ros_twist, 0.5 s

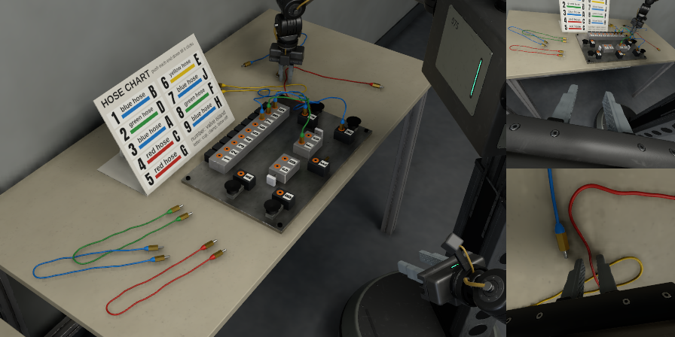R 373 -649 17, 0 0 -100, -93 38 0, 19. L 385 435 329, 30 -81 -50, -94 -34 0, 40. Base. Camera 825 1119 1232, -14 -73 -67, -98 18 1

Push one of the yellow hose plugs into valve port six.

right_twist: {linear: {x: 0.000, y: 0.000, z: -0.009}, angular: {x: 0.00, y: -0.02, z: 0.00}}
right_gripper: {position: 0.019}
left_twist: {linear: {x: 0.000, y: 0.000, z: 0.000}, angular: {x: 0.00, y: 0.00, z: 0.00}}
left_gripper: {position: 0.040}
cmd_vel: {linear: {x: 0.000, y: 0.000}, angular: {z: 0.000}}
